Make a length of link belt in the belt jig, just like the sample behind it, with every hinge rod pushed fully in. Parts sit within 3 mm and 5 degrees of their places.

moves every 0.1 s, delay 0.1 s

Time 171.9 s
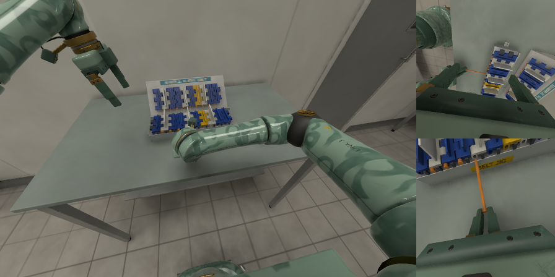C547 R483614338487582556598501521010e561561315 L430559350519598504479500598110e406530282 E489546

R500500501
R499500505500499499500
R499500507
R499499507500499500500
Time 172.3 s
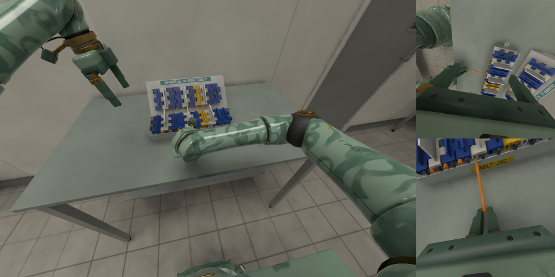C547 R482614339488582556598500522010e560561315 L430559350519598504479500598110e406530282 E489546

R499499508
R498499509
R497499512
R496499514
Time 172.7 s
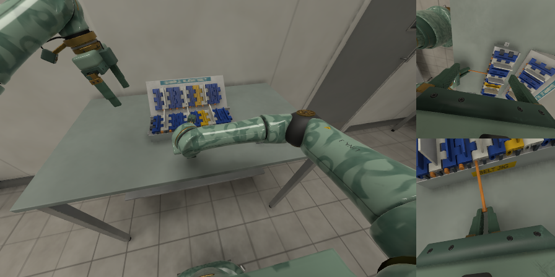C547 R482614343487582556597500522010e560561315 L430559350519598504479500598110e406530282 E489546

R497499515
R497499516
R498499512e497496500
hold
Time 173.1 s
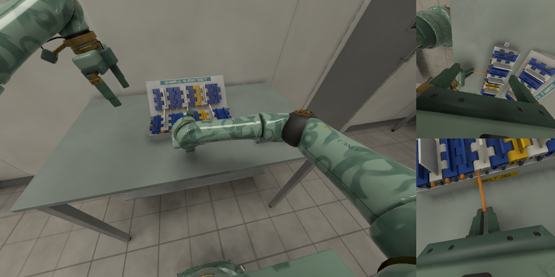C547 R480614349488582556598500522010e559561315 L430559350519598504479500598110e406530282 E489546

R500499500
hold
hold
R499499506
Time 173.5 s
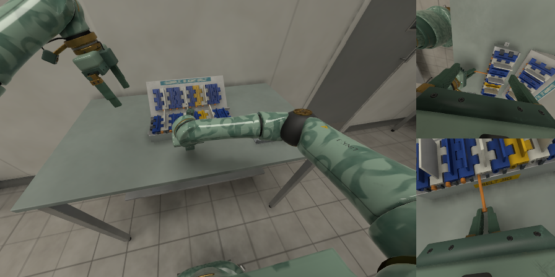C547 R480615352487582556597500522010e558560315 L430559351519598504479500598110e406530282 E489546

R498499513
R497499517
R496499518
R496499518
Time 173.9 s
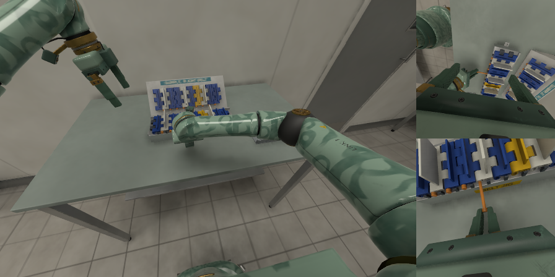C547 R479615355487582555598500522010e556560315 L430559351519598504479500598110e406530282 E489546

R496499518
R496499518
R497499517
R498499509
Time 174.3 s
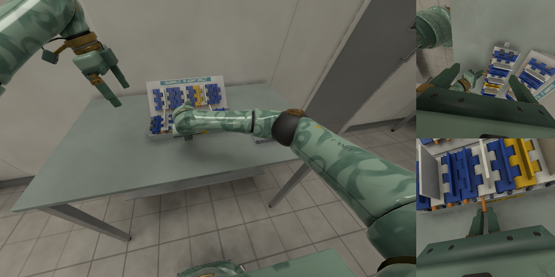C547 R477615365488582555598500522010e553560315 L430559351519598504479500598110e406530282 E489546

hold
hold
R501499500500500500510
R501499500500500500509
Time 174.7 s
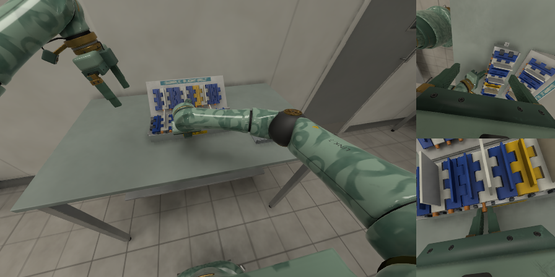C547 R476615367487582555597500522010e551560315 L430559351519598504479500598110e406530282 E489546

hold
hold
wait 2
R501499491
R504499485
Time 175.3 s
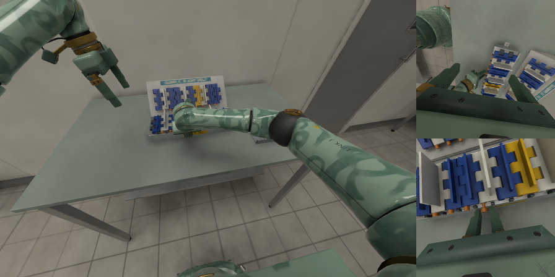C547 R476615367487582555597500522019e552560315 L430559351519598504479500598110e406530282 E489546

R509499490
R512499499
R507499506
R501499509
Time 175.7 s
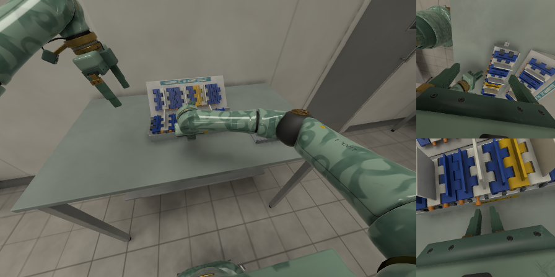C547 R480614364487582556597500522019e556560315 L430559351519598504479500598110e406530282 E489546

R498499510
R498499510
R499499506
hold
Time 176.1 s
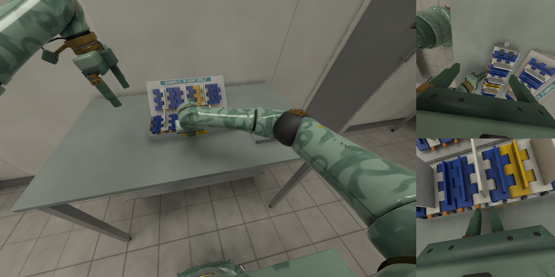C547 R479615369487583555597500522019e554560315 L430559351519598504479500598110e406530282 E489546

hold
hold
R503497491e507496502
R507494481e515495502
R520494477e527496501
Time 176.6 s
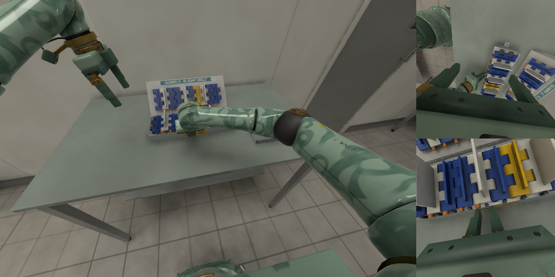C547 R480614367487582555597500522019e556559315 L430559350519598504479500598110e406530282 E489546

R536494479e540496500
R548496487e549496497
R554498496
R557498500
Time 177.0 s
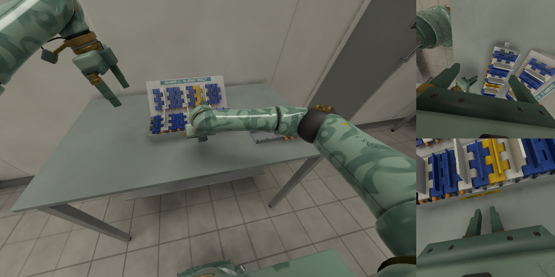C547 R494611359487582556597500522019e571557315 L430559350519598504479500598110e406530282 E489546

R559498500
R558498499
R558499499
R557499500e545491474
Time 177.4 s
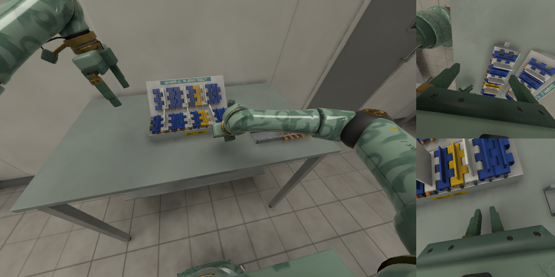C547 R519610359487582556597500522019e595556309 L430559350519598504479500598110e406530282 E489546

R557498500e542489472
R557497500
R557498499
R558498500
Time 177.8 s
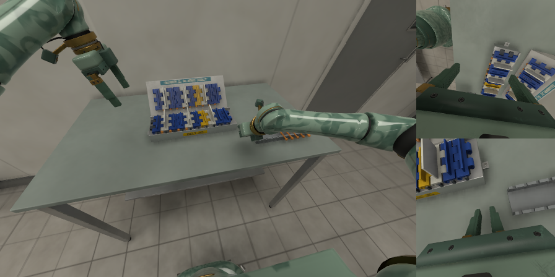C547 R544610360487582555597500522019e614552296 L430559350520598504479500598110e406530282 E489546

R557498500500501500500
R557498500
R556498500
R555498500
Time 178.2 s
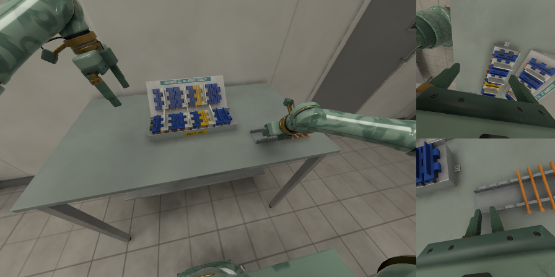C547 R569609360487582555598501522019e627549281 L430559350519598504479500598110e406530282 E489546

R552499500501500499500
R536506499
R521512499
R509509500
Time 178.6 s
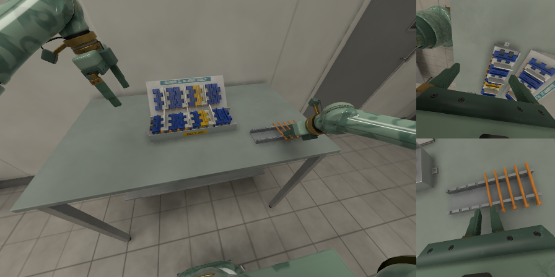C547 R590610360487582556598500522019e633546270 L430559350519598504479500598110e405530282 E489546

hold
hold
hold
hold
R500505500499501500500
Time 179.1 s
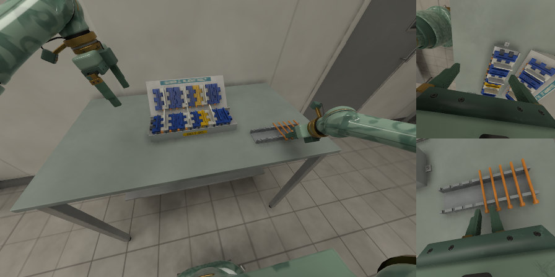C547 R592612360488582556598500522019e633546270 L430559350519598504479500598110e406530282 E489546

R500511500
R500514500
R500514499
R500512499
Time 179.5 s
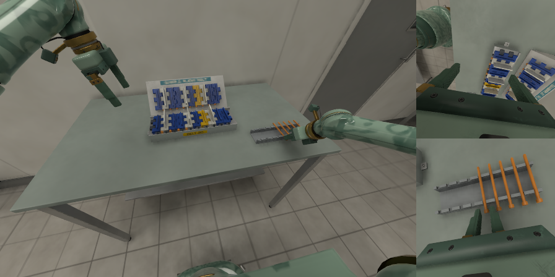C547 R592616360488583555598500521019e633547271 L430559350519598504479500598110e406530282 E489546

R500510499
R500506499
R500502500
hold
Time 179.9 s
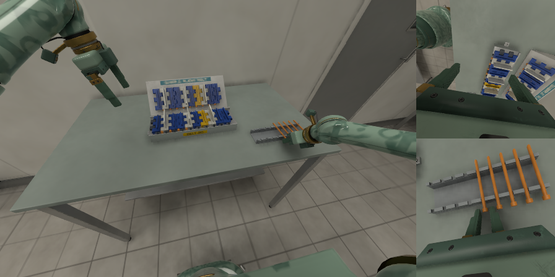C547 R592621360488583555598500521019e632548272 L430559350519598504479500598110e406530282 E489546

hold
R500499499500500500481
hold
hold
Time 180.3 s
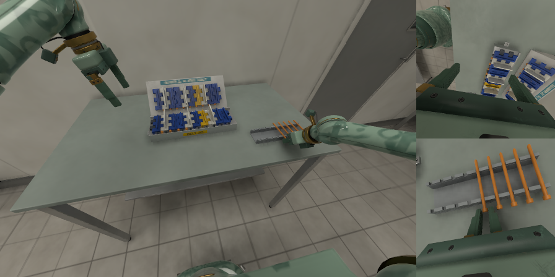C547 R592621360488583555598500521015e632548272 L430559350519598504479500598110e406530282 E489546

hold
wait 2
R500489500
R497480499
R481481496
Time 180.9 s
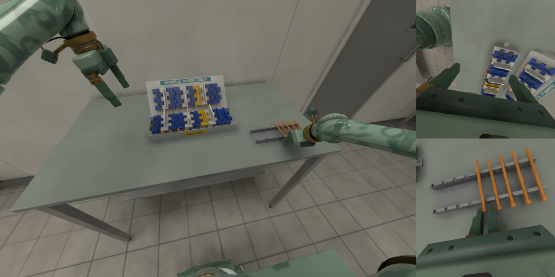C547 R592618360488583555598500521010e632548272 L430559350519598504479500598110e406530281 E489546

R463487493
R450494491e491501519
R444499489e487506524
R442500489e483509528
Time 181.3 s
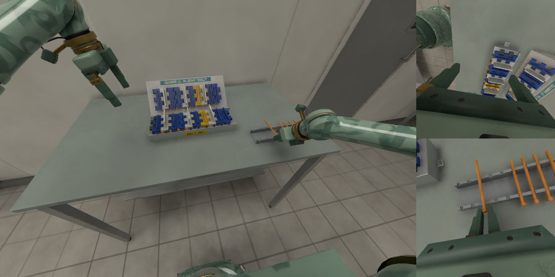C547 R575614357489583555598500521010e630548275 L430559350519598504479500598110e406530282 E489546

R442501488500500501500
R441499489
R442500488
R442500488
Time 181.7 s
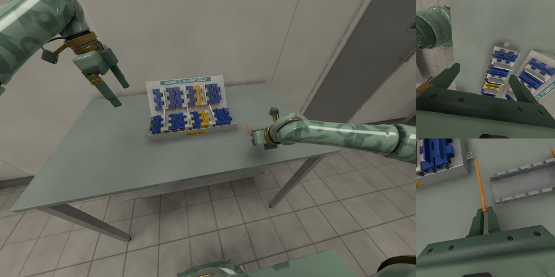C547 R549614352488582556598500521010e621553289 L430559350519598504479500598110e406530282 E489546

R443500489e461509534
R442500489e456508533
R442500489e452509530
R442500488e449508526
